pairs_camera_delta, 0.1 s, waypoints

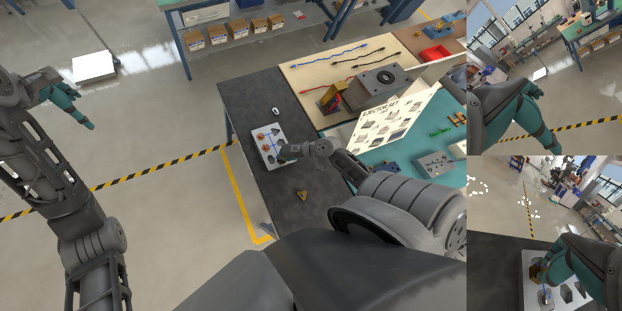R 250 17 775, 0 32 95, -97 -23 7, 7, tips 15 33 124, 15 65 125, 7 45 63, -10 42 56. L -408 -123 417, 0 31 95, 59 77 -25, 96, tips 15 12 123, 21 -106 124, 4 -106 125, -13 -107 122. Base. Camera 835, 0 -31 -95

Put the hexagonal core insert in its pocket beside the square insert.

R: position x=+6 y=-40 z=+12 rotation rx=+0.1 ry=+3.4 rz=+10.5 grip=-7 thumb thumb_x=+1 thumb_y=+10 thumb_z=-3 index index_x=+1 index_y=-9 index_z=-2 middle middle_x=+0 middle_y=+0 middle_z=+0 ring ring_x=+0 ring_y=+0 ring_z=+1 | L: position x=+0 y=+0 z=+1 | base forward=+0 left=+0 turn_left=+0.0
